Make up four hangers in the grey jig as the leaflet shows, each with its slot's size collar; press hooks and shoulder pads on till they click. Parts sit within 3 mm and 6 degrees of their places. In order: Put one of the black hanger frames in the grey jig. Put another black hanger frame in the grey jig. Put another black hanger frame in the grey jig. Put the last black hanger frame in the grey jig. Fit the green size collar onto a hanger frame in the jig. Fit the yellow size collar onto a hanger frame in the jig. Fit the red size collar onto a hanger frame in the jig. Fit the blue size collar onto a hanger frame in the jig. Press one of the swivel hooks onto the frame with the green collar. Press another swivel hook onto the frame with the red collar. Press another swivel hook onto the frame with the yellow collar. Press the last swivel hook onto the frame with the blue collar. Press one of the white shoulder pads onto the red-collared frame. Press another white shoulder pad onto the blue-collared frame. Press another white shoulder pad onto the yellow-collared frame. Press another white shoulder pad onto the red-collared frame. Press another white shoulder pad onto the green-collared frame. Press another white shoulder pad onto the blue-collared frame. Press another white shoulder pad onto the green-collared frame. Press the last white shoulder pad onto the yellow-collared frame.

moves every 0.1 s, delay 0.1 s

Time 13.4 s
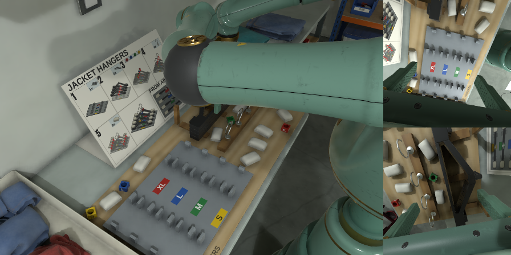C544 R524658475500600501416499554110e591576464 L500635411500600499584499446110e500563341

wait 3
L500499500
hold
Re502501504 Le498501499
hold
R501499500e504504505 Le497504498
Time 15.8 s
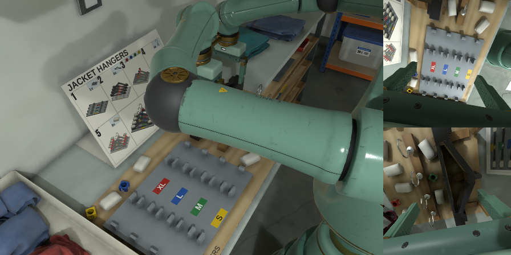C544 R525657475499600501416499554110e596591477 L500635411500600499584500446110e492574340

Re501511507 Le496507501
Re501511507 Le496508501
Re501511507 Le496508501
Re501511507 Le496508501
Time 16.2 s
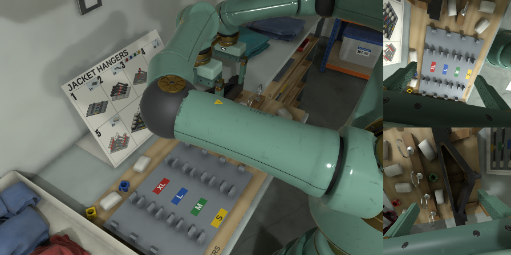C544 R525657475499600501416499554110e596596480 L500635411500600499584500446110e490578340

R501500500500500500500e500511506 Le496508501
Re500511506 Le497507501
Re499510506 Le497507501
Re499511506 Le497508501
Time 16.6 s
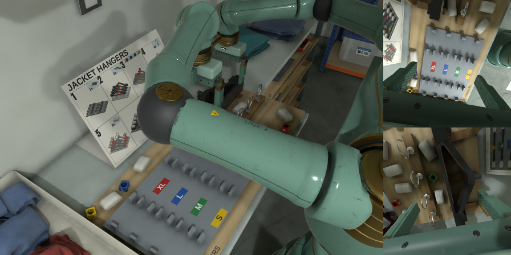C544 R525657475499600501416498554110e597600483 L500635411500600499584500446110e488581340

Re499510505 Le497507501
Re498509505 Le497506501
Re498508504 L501500500e498506501
Re498508504 Le498506501
